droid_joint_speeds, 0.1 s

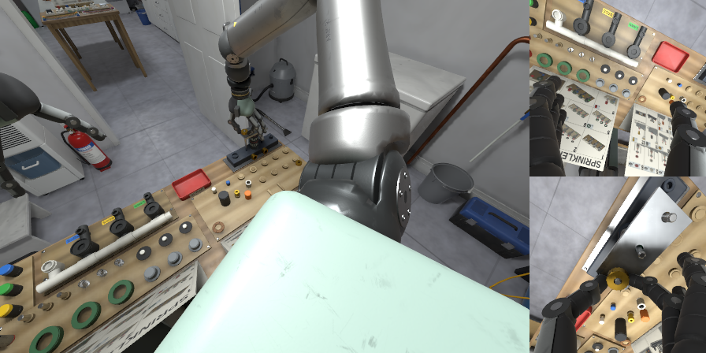R joints -35 132 1 94 -46 31 -80, 491 -532 138, 0 1 -100, -94 -35 0, 21, tips 0 -20 145, 23 77 145, 0 18 145, -23 78 145. L joints 133 -14 -121 57 -83 57 -118, 557 -67 363, 0 0 -100, 0 -100 0, 126, tips 0 76 145, 23 -74 147, 0 -74 147, -23 -74 147. Torso joints 731. Camera 96 -65 622, 33 -52 -79, -84 -54 0

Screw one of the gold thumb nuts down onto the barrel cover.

[-0.05, -0.01, 0.08, -0.03, -0.07, -0.02, 0.33, 0.95, 0.000, 0.000, 0.000, 0.000, 0.000, 0.000, 0.000, 0.000, 0.000, 0.000, 0.000, 0.000, 0.00, -0.01, -0.01, -0.01, 0.00, 0.01, -0.01, 0.00, 0.000, 0.000, 0.000, 0.000, 0.000, 0.000, 0.000, 0.000, 0.000, 0.000, 0.000, 0.000, 0.000]
